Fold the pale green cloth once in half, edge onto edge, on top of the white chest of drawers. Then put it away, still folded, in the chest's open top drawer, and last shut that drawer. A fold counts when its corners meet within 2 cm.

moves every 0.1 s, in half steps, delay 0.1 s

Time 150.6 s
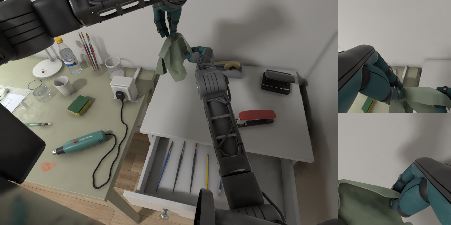C554 R514616396437534570574500567000t515544622i521556625m504555624r488553622e537612257 L500590394500600500547500412000t515463626i521450626m504449626r487453622e426552340

Ri499493498m500498499
Rr500499500
hold
Rt501507498
hold
hold
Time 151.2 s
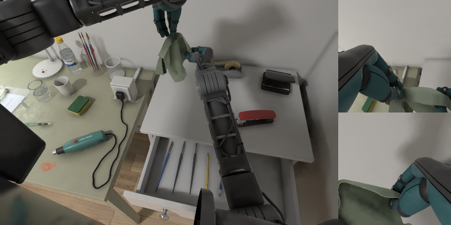C554 R514616396437534570574500567000t515544622i521555625m504555624r488552622e537612257 L500590394500600500547500412000t515463626i521450626m504449626r487453622e426552340

Ri500493497m500498499r500499500
Rt501507497
hold
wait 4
R504496499498494494500e540490507 L501502502500514500500
R505494496495486491500 L499502504500530500500
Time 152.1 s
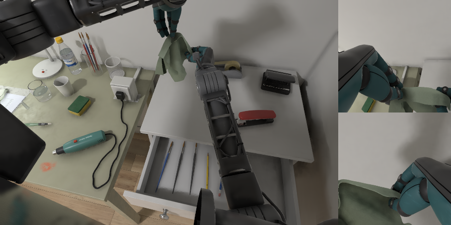C554 R514616396437535569574500568000t515544622i521555625m504555624r488551622e541611258 L500590394499600500546500411000t515463626i521450626m504449626r487453622e425553340

R510492497493484490500 L499502504499538498500
R505492496491484490500 L499502504499538498500
R505492494491482490500 L497504505500538500500
R507492496491482490500 L499504504500538500500
R508492498493484490500 L499504502500538500500e462498507
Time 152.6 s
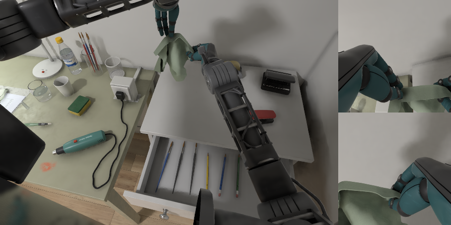C554 R516614395431546556563499578000t515545622i521555625m504555624r488551622e558604262 L499591395500600500512500401000t515463626i521450626m504449626r487453622e415554342

R506492498493484490500 L499504504500536500500
R508490498492484488500 L499504504499536498500
R510488497492484488500 L499504504499538498500
R508490498491482490500 L497504503500538500500
R506490500491482490500m500498500 L497504505500536500500
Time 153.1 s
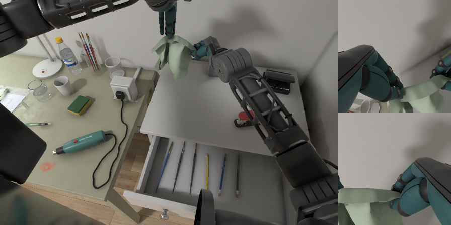C554 R518612393429557542550499586000t515545622i521555625m504554624r488551622e570594267 L499592396500600500477500403000t515463626i521450626m504449626r487453622e406555343

R509488502493482483500 L499504504500526500500
R506486500496480478500 L499506504499516498500
R508484500495480476500 L499508504499514498500
R509482502495480476500 L497508505500512500500
R507480502495480474500 L497508505500512500500
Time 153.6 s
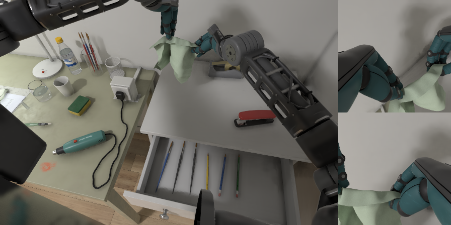C554 R520610393433569528536497593000t515545622i521555625m504554624r488551622e576586272 L499594397500600500458500409000t515463626i521450626m504449626r487453622e403556342

R507480502495480474500 L499508504500512500500
R509480502495480476500 L499508504500512500500
R509482502495480476500 L499508504500512500500
R507482502497478476500 L499508504500512500500
R505482503497478476500 L499508502500512500500
